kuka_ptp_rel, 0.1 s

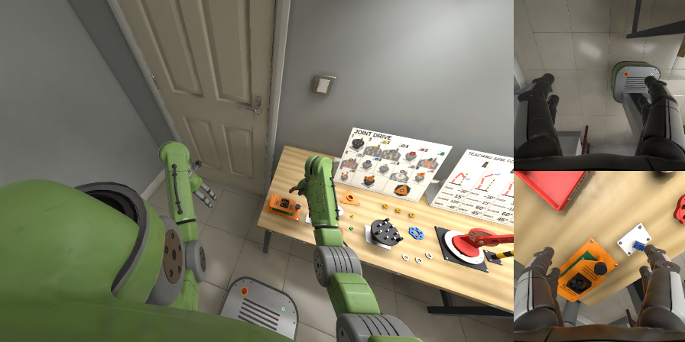R joints -19 13 33 59 131 132 -80, 542 -41 78, 0 0 -100, -64 -77 0, 126, tips 18 -74 147, 18 74 147, -18 74 147, -18 -73 147. L joints 36 -40 89 65 61 -149 115, 355 394 165, 0 0 -100, 0 -100 0, 126, tips 18 74 147, 18 -74 147, -18 -74 147, -18 74 147. Torso joints 738. Base. Camera 104 28 798, 58 22 -79, 35 -94 0

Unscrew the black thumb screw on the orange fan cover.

R: PTP_REL {A1 -0.28, A2 -0.52, A3 0.21, A4 0.40, A5 -0.11, A6 0.15, A7 0.18}
R: GRIP(114.4)
R: SET_thumb({thumb_x 0.0, thumb_y 8.3, thumb_z -0.5})
R: SET_index({index_x 0.0, index_y -5.5, index_z -0.2})
R: SET_middle({middle_x 0.0, middle_y -5.7, middle_z -0.2})
R: SET_ring({ring_x 0.0, ring_y 5.7, ring_z -0.1})
